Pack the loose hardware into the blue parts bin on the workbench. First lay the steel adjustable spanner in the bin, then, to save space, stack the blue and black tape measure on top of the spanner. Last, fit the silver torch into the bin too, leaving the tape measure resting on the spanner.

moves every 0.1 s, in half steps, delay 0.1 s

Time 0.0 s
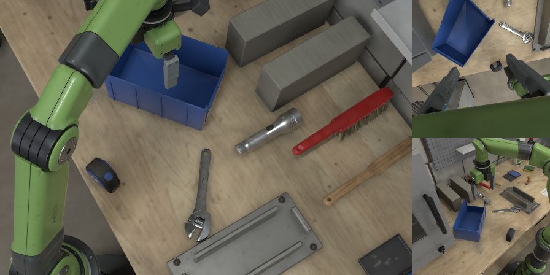C568 R491724382500600500552500415104

hold
R505506490
R514518477500500500494
R524536461500494500500
R532554446500486500488
R532566442500478500500
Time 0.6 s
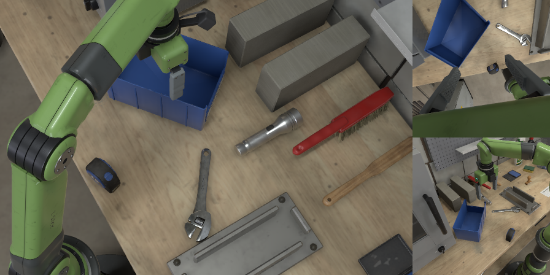C568 R495731375500600500556500417091

R533572444500470500484
R532574446500464500500
R530574449500462500485
R529574451499462498500
R527576452499462498485
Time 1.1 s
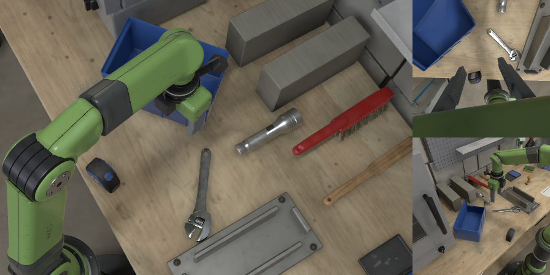C568 R503751361500600500579500438064

R527578452500464500500
R527578452500464500486
R527576452500464500500
R527576452499462498500
R528576454499464498500
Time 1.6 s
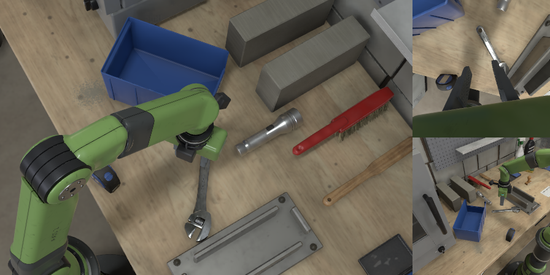C568 R510771348500600500595500468043

R526570456499466498500
R522556464500472500500
R516540472500480500500
R510522484500488500500
R505508494
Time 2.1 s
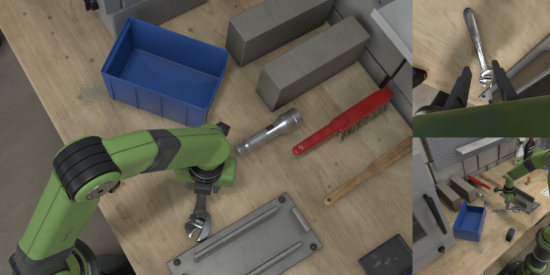C568 R515784340500600501599501490043

hold
R500500500
R500500500497500499496
R498514501
R497536499500498500494
R496550499
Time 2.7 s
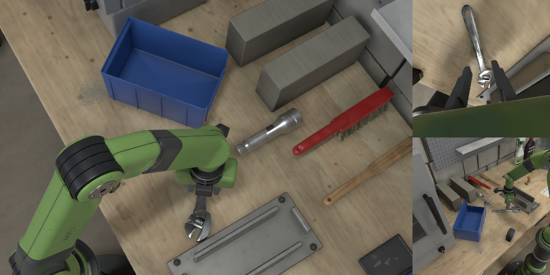C568 R515786340500600499600500491037

R497552499
R500544500
R500534500
R500520500
hold
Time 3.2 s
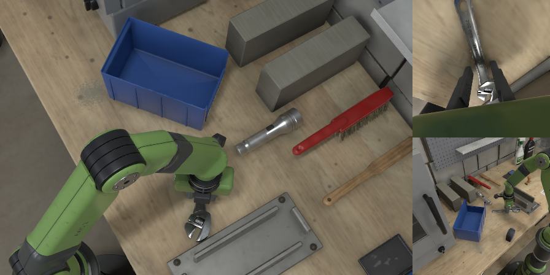C568 R515798340500600500600500491037

hold
R500500500500500500463
hold
hold
hold
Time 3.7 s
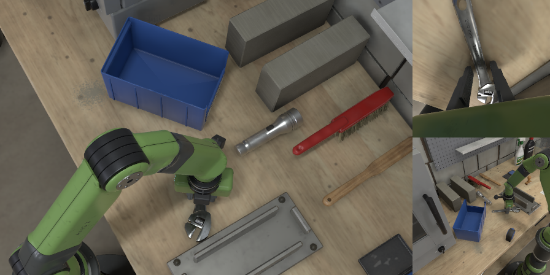C568 R515798340500600500600500491026

hold
hold
hold
hold
R500478500
R499452503500502500500
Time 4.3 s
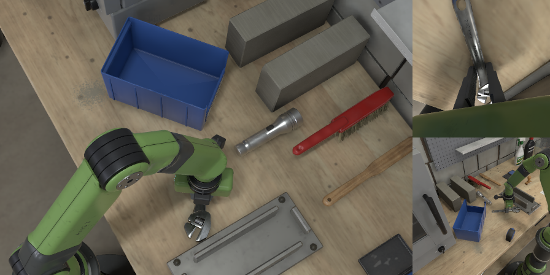C568 R515797340500600500600500491021

R498424513499514498500
R493408523499526498500
R489410533499542498500
R487420540499552496500
R485436546499556496500
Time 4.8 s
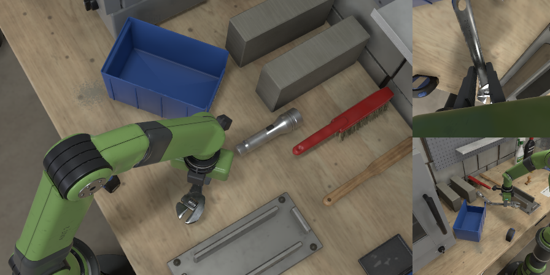C568 R513776346502600499593498464021

R483442553499556496500
R480452558499556498500
R478456563499558498500
R476464566497558499500
R477470568497556499500
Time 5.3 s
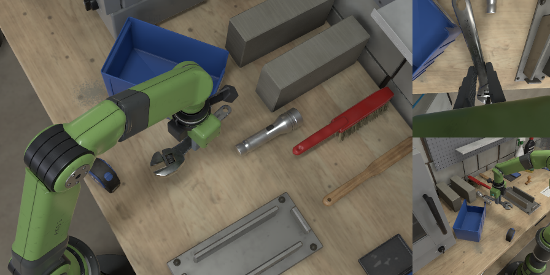C568 R507764361503600496563495423021

R476476570497556499500
R474480571497558499500
R474486573497556499500
R472492573497556499500
R471496576497558499500
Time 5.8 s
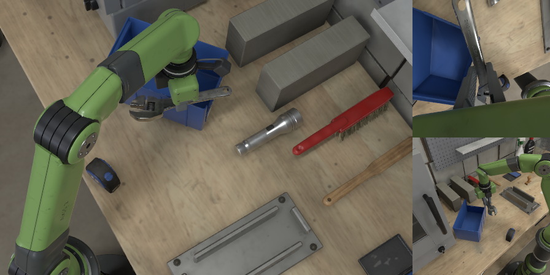C568 R501759380502600491518491402021

R472500573498558501500
R474506571498554501500
R478512563498550501500
R481512552498540501500
R488510535500528500500
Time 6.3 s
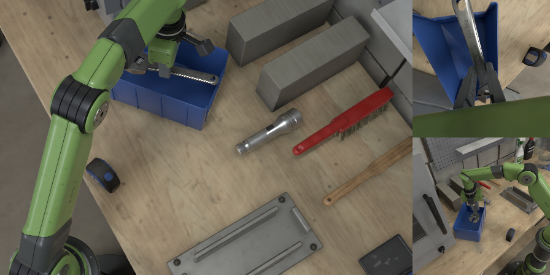C568 R494761397497599489472488405021

R493506517500514500500
R497502505
hold
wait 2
R502518499
R502538499
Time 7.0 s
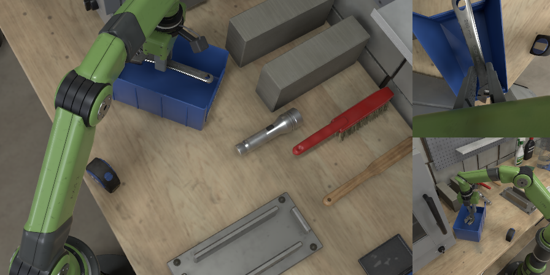C568 R493762399497599489466489407021

R500558500501502502500
R498566501
R496572501
R494572502
R494570502
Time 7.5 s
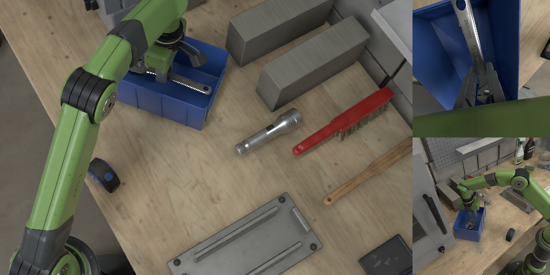C568 R493779400496599489465488407021

R496566501
R498556501
R498544501
R500530500
R500522500
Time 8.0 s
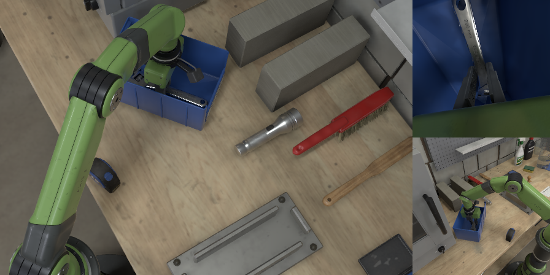C568 R492794400496599489465489407021

R500512500
R500504500500500500514
R500500500500500500510
hold
R500498500
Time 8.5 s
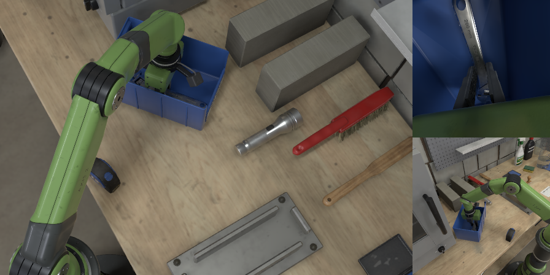C568 R492797400496599489465489407026

hold
hold
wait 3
R500478500
R500452500
R500422500
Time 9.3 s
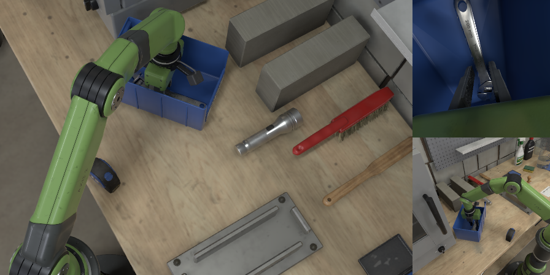C568 R492792400496599490465489407031

R499406498
R496394493
R488396481500502500509
R474410456501508497500
R460430431503514497518
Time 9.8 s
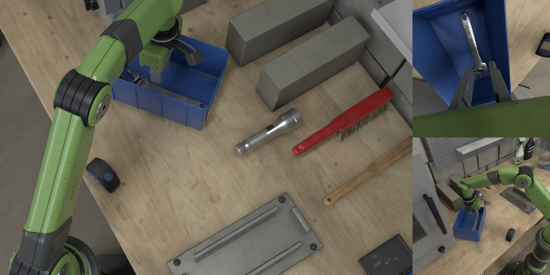C568 R490766395496599491463490408036

R451458415504516499500
R446482408504518499510
R443502403504518499500
R443514403503520497512
R445526404503520497500
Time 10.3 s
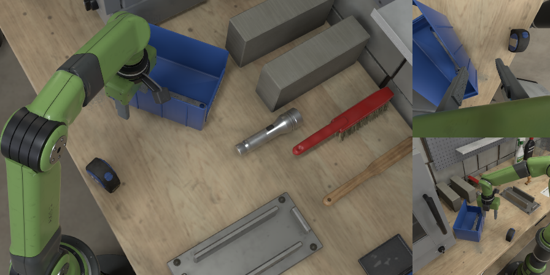C568 R476762372498600496449495414065

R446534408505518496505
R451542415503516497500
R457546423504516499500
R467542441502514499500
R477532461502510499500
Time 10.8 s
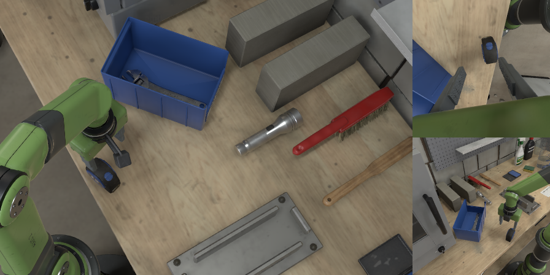C568 R464772351500600500436500423070

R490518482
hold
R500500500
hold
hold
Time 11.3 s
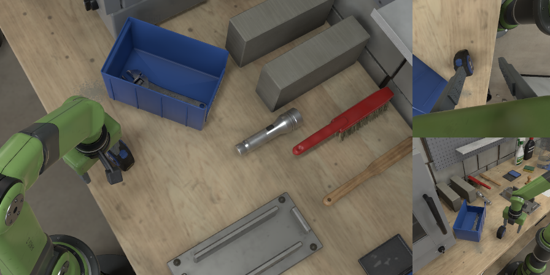C568 R463775349500600500435500424070

hold
hold
R501484504
R505470511
R519476534
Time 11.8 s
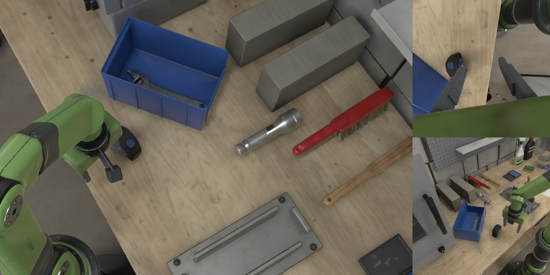C568 R463772350500600500435500424070

R530492556
R534514563497502499500
R530530558
R523534541
R515528527
